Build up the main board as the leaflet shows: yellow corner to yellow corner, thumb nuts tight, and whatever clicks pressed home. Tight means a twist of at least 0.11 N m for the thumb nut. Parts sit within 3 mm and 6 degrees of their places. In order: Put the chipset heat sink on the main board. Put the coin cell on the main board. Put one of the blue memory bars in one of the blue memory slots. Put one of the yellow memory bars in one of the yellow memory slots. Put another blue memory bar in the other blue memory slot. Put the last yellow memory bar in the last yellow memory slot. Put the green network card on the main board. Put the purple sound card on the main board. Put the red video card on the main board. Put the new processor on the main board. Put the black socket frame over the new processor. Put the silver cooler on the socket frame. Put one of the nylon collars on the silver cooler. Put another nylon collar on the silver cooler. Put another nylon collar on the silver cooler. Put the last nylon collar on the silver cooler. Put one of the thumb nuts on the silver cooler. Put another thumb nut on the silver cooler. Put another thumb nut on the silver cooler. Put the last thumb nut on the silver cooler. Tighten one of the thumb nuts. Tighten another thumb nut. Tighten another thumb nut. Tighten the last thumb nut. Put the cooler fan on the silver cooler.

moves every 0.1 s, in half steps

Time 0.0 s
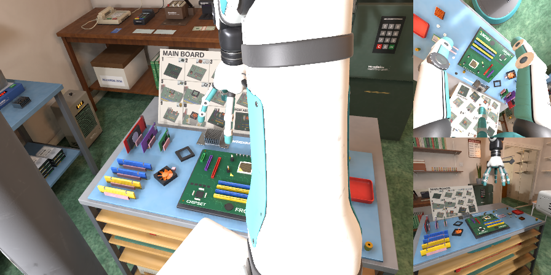C541 R510617405500600500419500558158t500410647i585472647m553573647r447573647l415472647e516509313

R500498497
B500503503
B500511511
B499523521
B499534530
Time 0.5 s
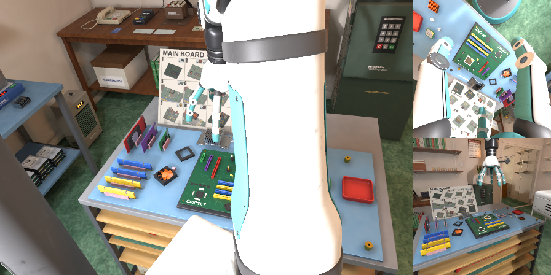C541 R499617408500600500416500555158t500410647i585472647m553573647r447573647l415472647e510509316

B498542538
B498548544
B497551548
B497552549
B497550547
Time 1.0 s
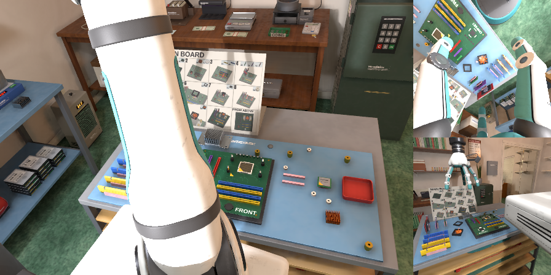C541 R451617418500600500408500539158t500410647i585472647m553573647r447573647l415472647e480509329

B498546543
B498539537
B499530528
B499520518
B500509508
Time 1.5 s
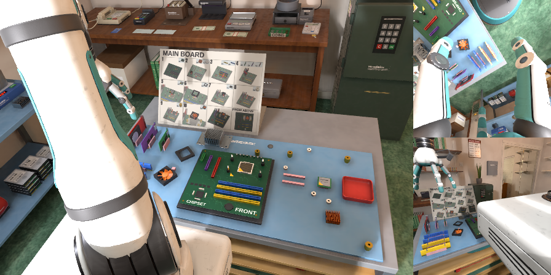C541 R421617420500600500404500529158t500410647i585472647m553573647r447573647l415472647e457509335

hold
hold
hold
hold
hold
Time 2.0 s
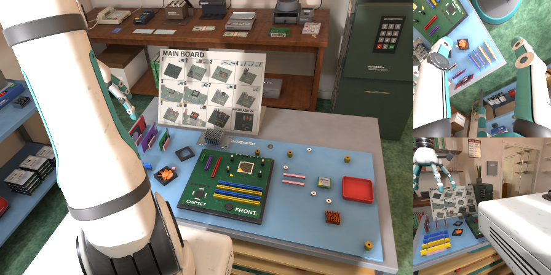C541 R421617420500600500404500529158t500410647i585472647m553573647r447573647l415472647e456509335

hold
hold
hold
R500508497e498510501
R500524497e498526501
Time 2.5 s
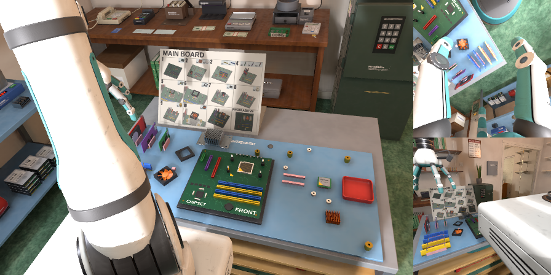C541 R421619420500600500404500529158t500410647i585472647m553573647r447573647l415472647e456510335

R500538497e498540501
R502544499e500544503
R503544498e500544503
R503536498e500542500
R502522496e500530497
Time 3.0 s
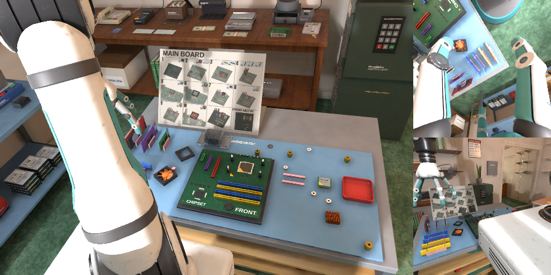C541 R421630420500600500404500529158t500410647i585472647m553573647r447573647l415472647e456521336

R500506497
hold
hold
hold
hold
R520504493t500503500i497501500m498498500r502498500l503501500
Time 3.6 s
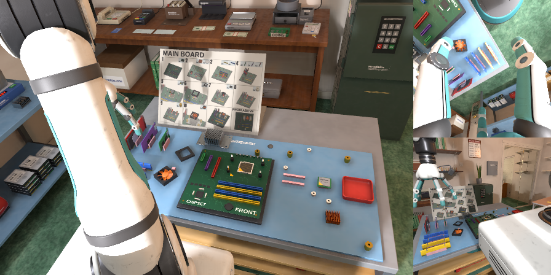C541 R421630420500600500404500529158t500410647i585472647m553573647r447573647l415472647e456523335

R542512487t500506500i494502500m496495500r504495500l506502500
R571520478t500509500i491503500m494492500r506492500l509503500
R592530470t500511500i490503500m494491500r506491500l510503500
R608534468t500509500i490503500m494491500r506491500l510503500
R615534468500498500500t500507500i490503500m494492500r506491500l510503500
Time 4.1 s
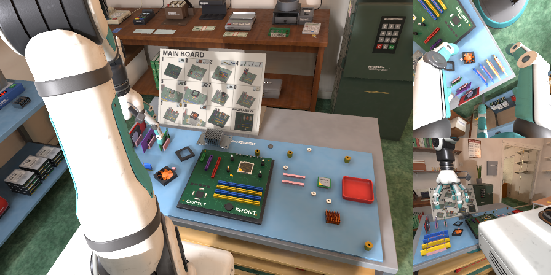C541 R441637414500600500404500529137t500423647i573476647m545562647r455562647l427476647e462521330

R617534467t500505500i490503500m494491500r506491500l510503500
R619536466t500505500i490504500m493491500r507491500l510504500
R620538467t500506500i490504500m494491500r507491500l510504500
R619538470500498497500t500507500i490504500m493491500r507491500l510504500
R619538470t500508500i489503500m493491500r507491500l511503500
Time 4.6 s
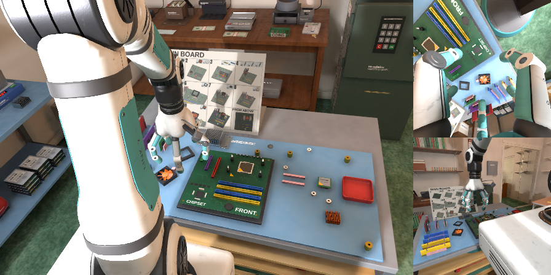C541 R473648406499600500404499528110t500432647i559481647m536549647r465549647l441481647e469520328

R619538470t500509500i489503500m493491500r507491500l511503500
R621538469t500509500i489503500m493491500r507491500l511503500
R622536468500498497500t500509500i489504500m493490500r507490500l511504500
R622536463t500509500i489504500m493490500r507490500l511504500
R619536463t500510500i488504500m493490500r507490500l512504500
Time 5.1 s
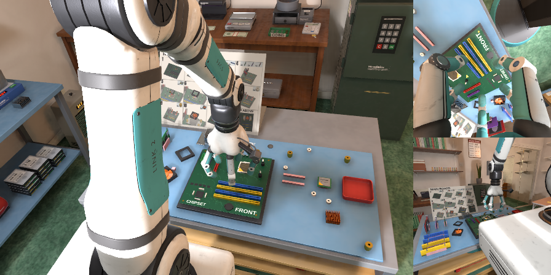C541 R506658397499600500404499527079t500446647i543486647m526536647r474535647l457486647e479522332

R617536464499498498500t500510500i493502500m497495500r503495500l507502500
R617536467t500511500i494502500m497495500r503495500l506502500
R618536469500498497500t500511500i496501500m498497500l504501500
R620536467t500505499i498501499m499499499r501499499l502500499
R617536467t500507497i489504496m493491496r507491496l511504496
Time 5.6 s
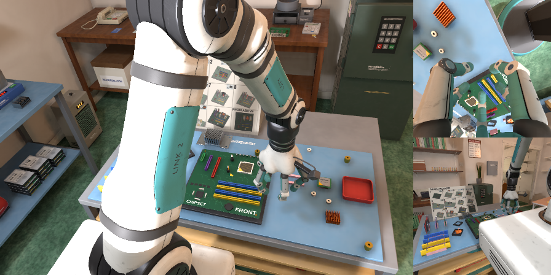C541 R537668388499600500403499525057t500461647i534489647m521528647r479528647l466489647e495528338

R615538468t500502500i499500500m499499500r501499500l501500500
R615538471500498497500t500501500i499500500m499499500r501499500l501500500
R612536473t500508498i490503496m494492496r506492496l510503496
R591538479t500500501i502499501m501502501r498502501l498499501
R565542485t500500501i501500501m501501501r499501501l499500501
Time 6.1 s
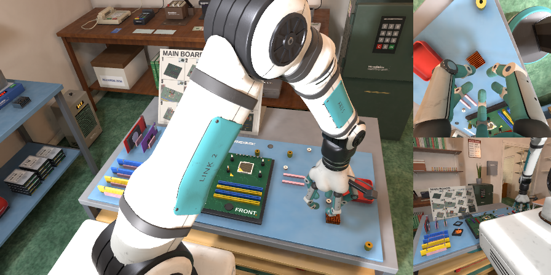C541 R567679381499600500403499524041t500468645i525492644m516521644r484521644l475492644e514539341

R536540491t500498502i508498503m505506503r495506503l493498503
R515532497i504499501l496499501
R502516499t500501500
hold
Rm500501500r500501500
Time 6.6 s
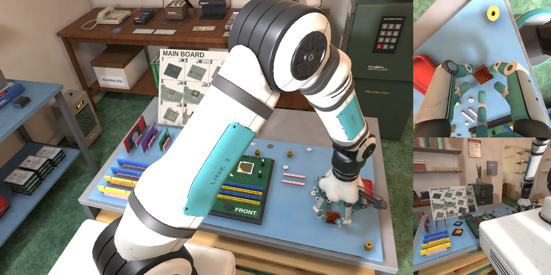C541 R572686380500600500403500524052t500466647i532490647m520527647r480527647l468489647e520544343

hold
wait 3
R499496498
hold
hold
hold
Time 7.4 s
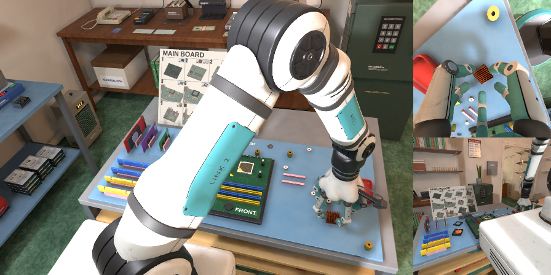C541 R572686380500600500403500524052t500466647i532490647m520528647r480528647l468489647e520544343

R496506498500502500500
R495514496500504500500
R496518498
R498516497500502500500
R499512498
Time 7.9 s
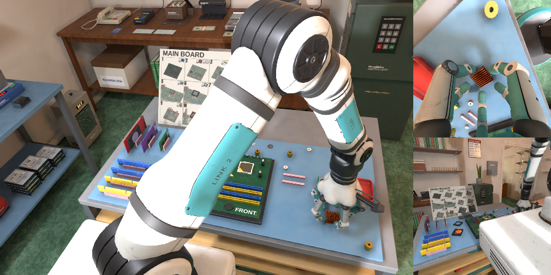C541 R571690379500600500404500526052t500466647i532490647m520528647r480528647l468489647e521545344

R499510498
hold
hold
Rt500502500i498500500m499498500r501498500l502501500
Ri498500499m499498499r501498499l502501499
Rt500505499i493502498m496494498r504494498l507502498
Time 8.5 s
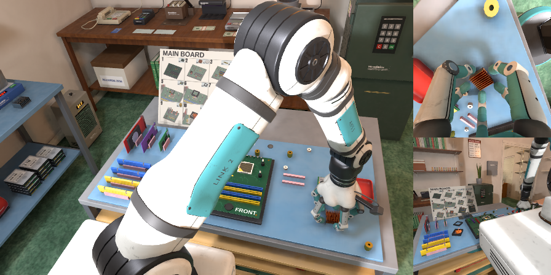C541 R571691379500600500404500527050t500467647i531490647m520527647r481527647l469490647e522546344

Rt500502500i498501500m499498500r501498500l502501500
Rt500503499i496502499m497497499r503496499l504501499
Rt500500501i501500501m501501501r499501501l499500501
Rt500502499i498501499m498498499r502498499l502501499
Rt500505498i494502498m496494498r504494498l506502498
Rt500509496i488504495m492490495r508490495l512504495
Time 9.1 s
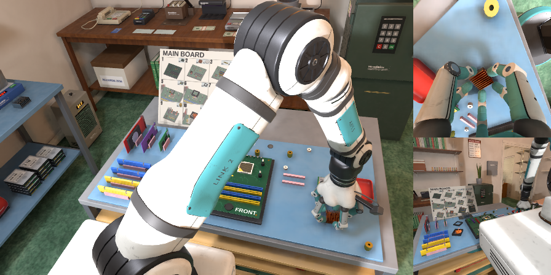C541 R571691379500600500404500527040t500471646i526492645m516522645r484522645l474492645e522546344

Rt500508497i489503495m493491495r507490495l511503495
Rt500508497i491503496m495493496l509503496
Rm498494498r503493497
Ri492502497l508502497
Rt500504499i497500499m503499501r498498500l502500500
Ri498499500m504499501r497499501l501499500
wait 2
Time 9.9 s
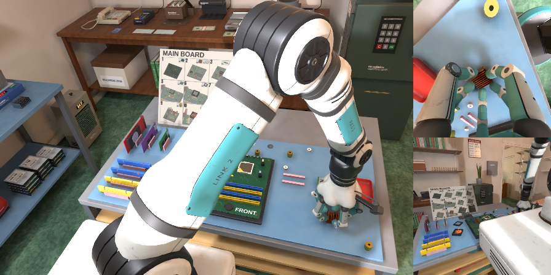C541 R571691379500600500404500527034t500473646i524493645m514520644r486520645l477493644e522546344

hold
hold
R499486498
R493472500
R466462507t500503499i497501499m497497499r503497498l503501499
R436460514t500502499i496502498m495497498r505496498l504502499
